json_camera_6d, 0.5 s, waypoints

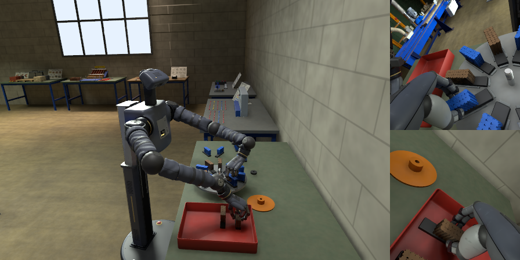R 208 419 1192, 2 94 33, 99 2 -12, 24, tips 14 28 124, 23 67 125, 5 67 125, -10 43 56, -22 42 51. L 210 274 1405, 2 94 33, 84 -20 50, 17, tips 15 -30 124, 24 -62 125, 8 -63 125, -11 -43 56, -22 -42 51. Base. Camera 1645, -3 -94 -33
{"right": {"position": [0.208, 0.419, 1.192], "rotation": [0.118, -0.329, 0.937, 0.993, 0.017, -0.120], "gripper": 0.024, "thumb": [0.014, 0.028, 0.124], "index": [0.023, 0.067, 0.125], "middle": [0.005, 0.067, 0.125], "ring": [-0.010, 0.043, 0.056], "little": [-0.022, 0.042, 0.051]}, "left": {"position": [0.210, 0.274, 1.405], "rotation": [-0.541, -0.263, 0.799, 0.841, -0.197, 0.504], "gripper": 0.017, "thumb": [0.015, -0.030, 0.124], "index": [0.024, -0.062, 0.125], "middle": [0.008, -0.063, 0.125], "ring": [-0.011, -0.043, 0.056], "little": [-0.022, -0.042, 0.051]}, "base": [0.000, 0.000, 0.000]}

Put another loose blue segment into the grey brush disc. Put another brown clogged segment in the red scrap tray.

{"right": {"position": [0.208, 0.419, 1.193], "rotation": [0.118, -0.329, 0.937, 0.993, 0.017, -0.119], "gripper": 0.038, "thumb": [0.015, 0.020, 0.124], "index": [0.024, 0.074, 0.125], "middle": [0.006, 0.073, 0.125], "ring": [-0.010, 0.041, 0.064], "little": [-0.021, 0.039, 0.058]}, "left": {"position": [0.209, 0.282, 1.408], "rotation": [-0.540, -0.263, 0.799, 0.841, -0.196, 0.504], "gripper": 0.002, "thumb": [0.019, -0.060, 0.112], "index": [0.022, -0.048, 0.120], "middle": [0.006, -0.047, 0.118], "ring": [-0.011, -0.043, 0.055], "little": [-0.021, -0.041, 0.051]}, "base": [0.000, 0.000, 0.000]}
